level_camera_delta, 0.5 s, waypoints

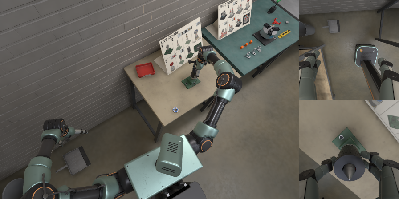R 381 1105 732, 0 100 0, 9 0 100, 52, tips 0 -35 145, 12 33 146, -12 34 146. L -395 1018 215, 0 100 0, 89 0 45, 126, tips 0 75 145, 12 -74 147, -12 -74 147. Base. Camera 1248, 3 91 41, 100 -4 0

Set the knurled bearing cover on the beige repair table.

R500500500500549500506t500498500i500503500m500503500 L500500500500500500500 B500500500
